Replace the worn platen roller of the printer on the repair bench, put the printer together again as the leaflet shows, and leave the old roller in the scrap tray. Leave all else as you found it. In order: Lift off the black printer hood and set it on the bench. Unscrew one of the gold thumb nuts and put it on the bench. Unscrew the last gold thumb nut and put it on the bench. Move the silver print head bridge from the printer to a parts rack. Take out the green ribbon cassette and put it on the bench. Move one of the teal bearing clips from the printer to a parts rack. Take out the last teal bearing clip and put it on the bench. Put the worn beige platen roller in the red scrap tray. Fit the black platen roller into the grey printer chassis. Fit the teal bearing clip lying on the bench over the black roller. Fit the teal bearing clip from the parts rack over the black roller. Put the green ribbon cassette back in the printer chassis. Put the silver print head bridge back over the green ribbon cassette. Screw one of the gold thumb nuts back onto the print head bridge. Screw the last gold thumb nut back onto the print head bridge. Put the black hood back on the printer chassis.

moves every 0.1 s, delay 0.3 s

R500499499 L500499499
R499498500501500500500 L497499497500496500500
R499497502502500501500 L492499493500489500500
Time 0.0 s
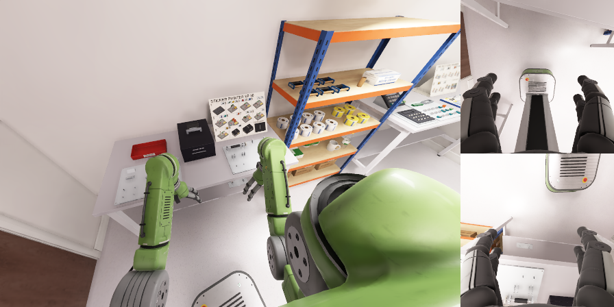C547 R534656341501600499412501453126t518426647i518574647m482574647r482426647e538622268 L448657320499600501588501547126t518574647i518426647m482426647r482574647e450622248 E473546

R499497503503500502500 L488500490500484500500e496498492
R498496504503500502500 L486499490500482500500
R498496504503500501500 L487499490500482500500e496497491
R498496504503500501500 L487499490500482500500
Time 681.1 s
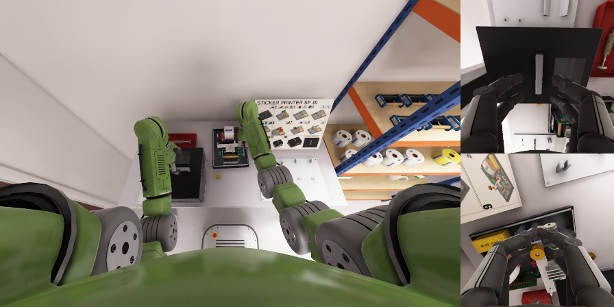C561 R517681365501600501481501402000t518496644i518505645m482516645r482483645e537625290 L436661324499600500499500600046t518531647i518469647m482469646r482531647e449621250 E500560

hold
hold
hold
hold
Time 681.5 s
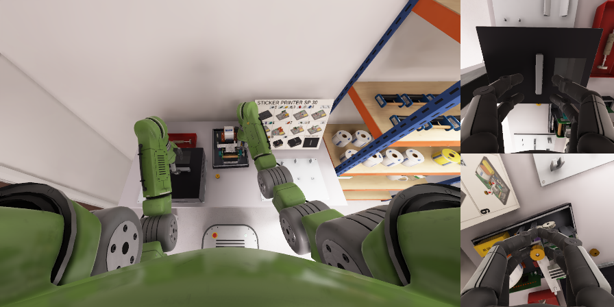C561 R517681365502600500474501404000t518496644i518505645m482516645r482483645e537625290 L436661324499600500499500600046t518531647i518469647m482469646r482531647e449621250 E500560

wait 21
Rt500529479i500458465m500455469r500545469
Rt500518488i500471479m500466481r500534481
Rt500496499i500497496m500489496r500511496
Rt500482502i500516501m500505501r500495501
Rt500482502i500518502m500507501r500493501
Rm500507501r500493501
hold
Rm500501500r500499500
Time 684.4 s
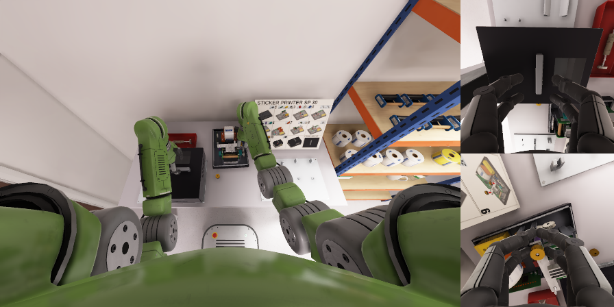C561 R517681365501600501474501403001t518490645i518507644m482518646r482482646e537625290 L436661324499600500499500600046t518531647i518469647m482469646r482531647e449621250 E500560

hold
hold
R500499499500498500500
R500499500500491500500
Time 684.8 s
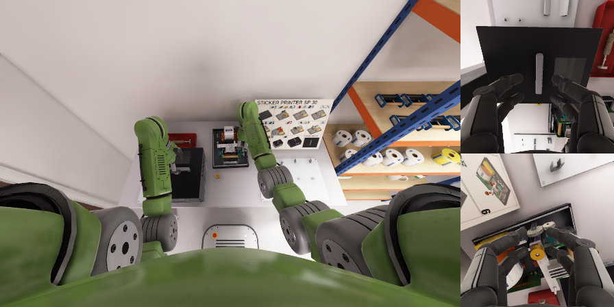C561 R517681365501600501474501403030t518477646i518523646m482524647r482476647e537625290 L436661324499600500499500600046t518531647i518469647m482469646r482531647e449621250 E500560

R501499501501485500500
R501499502501481500500
R501498502500481500500
R501498502500481500500
R500499502500481500500
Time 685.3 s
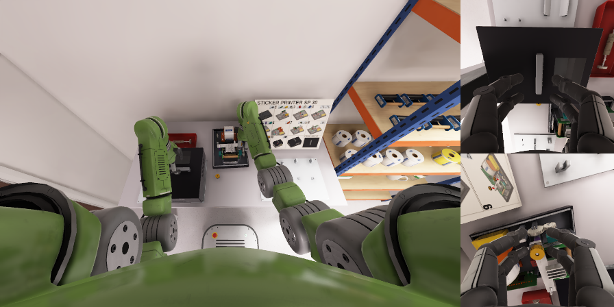C561 R517681365501600501485501401030t518476646i518523646m482524647r482476647e537624291 L436661324499600500499500600046t518531647i518469647m482469646r482531647e449621250 E500560

R500499502500480500500
R500499502500480500500
R500499501500481500500
R500499501500483501500
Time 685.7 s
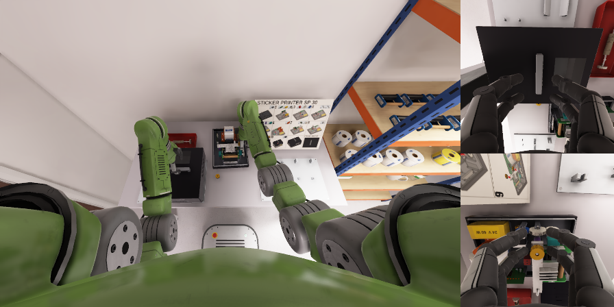C561 R517681366501600501512501401030t518476646i518523646m482524647r482476647e537623292 L436661324499600500499500600046t518531647i518469647m482469646r482531647e449621250 E500560

R500500500500489501500
R500500499
hold
hold
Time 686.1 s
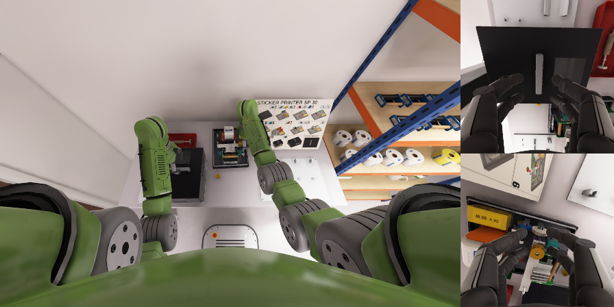C561 R517680368500600501539501408030t518476646i518523646m482524647r482476647e536622293 L436661324499600500499500600046t518531647i518469647m482469646r482531647e449621250 E500560

Rt500503500i500498500m500496500r500504500
Rt500504500i500496500m500495500r500505500
Rt500504500m500495500r500505500
Rt500504500i500496500m500495500r500505500
Rt500504500i500496500m500495500r500501500
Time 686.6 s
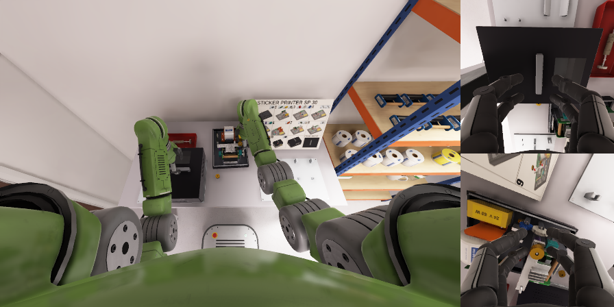C561 R516681368500600501542501409029t518477646i518522646m482523647r482477647e536622293 L436661324499600500499500600046t518531647i518469647m482469646r482531647e449621250 E500560

Rt500504501i500496501m500499500
Rt500504500i500496500r500500499
Rt500505500i500495500
Rt500506500i500495500
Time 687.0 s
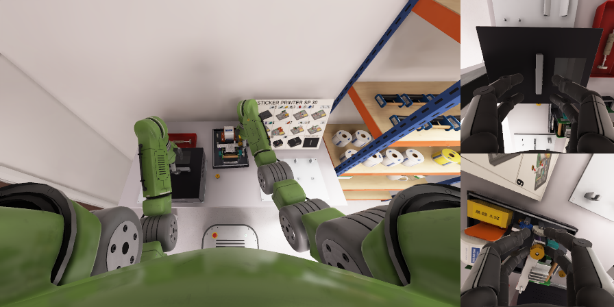C561 R516681368500600501542501409019t518483646i518518646m482518647r482480647e536622293 L436661324499600500499500600046t518531647i518469647m482469646r482531647e449621250 E500560

Rt500505500i500495500
Rt500505500i500495500
Rt500505500i500495500
Rt500504500i500495500
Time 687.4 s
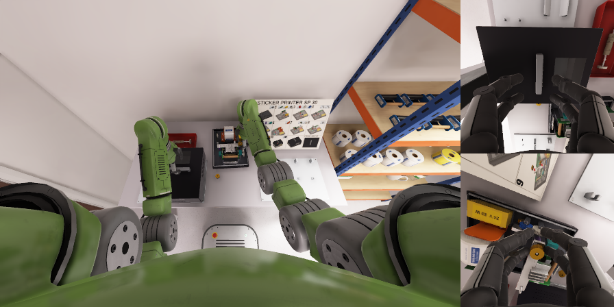C561 R516681368500600501542501409008t518489647i518512647m482519647r482479647e536622293 L436661324499600500499500600046t518531647i518469647m482469646r482531647e449621250 E500560

Rt500504498i500494497m500492497r500507498
Rt500515491i500478487m500475489r500524490
Rt500526482i500463472m500460476r500540477
Rt500532475i500456462m500453465r500547467
